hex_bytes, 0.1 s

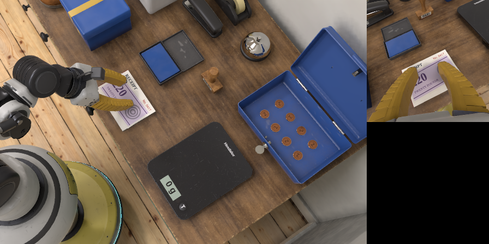R -127 980 390, 60 78 18, 29 0 -96, 47. Camera 1022, 2 95 30, 100 -2 0

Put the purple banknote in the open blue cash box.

7EB8118148147F37EE95E
